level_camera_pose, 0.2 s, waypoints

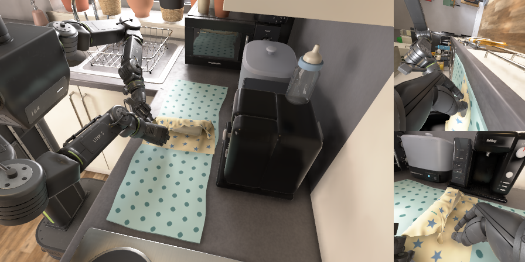R -105 587 591, 9 84 54, 98 1 -19, 0, tips 12 31 105, 14 47 105, 5 36 63, -8 34 55, -18 33 50. L -158 579 664, 62 74 -26, 20 17 97, 1, tips 13 -30 105, 13 -50 106, 5 -37 62, -8 -34 56, -18 -33 50. Camera 615, 2 69 72, 100 -3 0
R474647398509584554598501481000t500500500i500500500m500500500r500500500l500500500 L460645416562574474520517597001t500500500i500500500m500500500r500500500l500500500

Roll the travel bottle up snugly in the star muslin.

R475644397509584553598501481000 L460641417562574474520517597001m500500501r499500500l501500500
